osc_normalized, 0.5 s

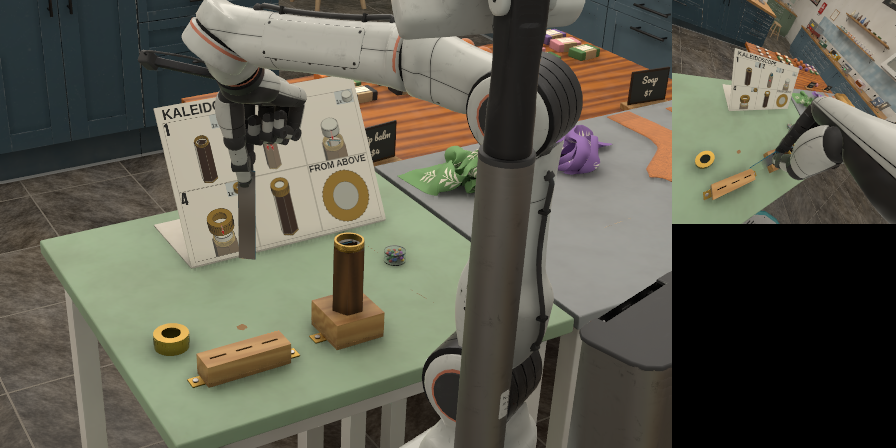R 537 -28 346, 3 -2 -100, 49 -87 4, 0, tips 21 52 177, 24 70 177, 9 64 89, -14 61 80, -32 60 72. Camera -621 920 1043, 63 -62 -47, -69 -72 2

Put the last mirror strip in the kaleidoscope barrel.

[-0.034, -0.228, 0.023, 0.011, -0.002, -0.455, 1.00, 0.000, 0.000, 0.000, 0.000, 0.000, 0.000, 0.000, 0.000, 0.000, 0.000, 0.000, 0.000, 0.000, 0.000, 0.000]
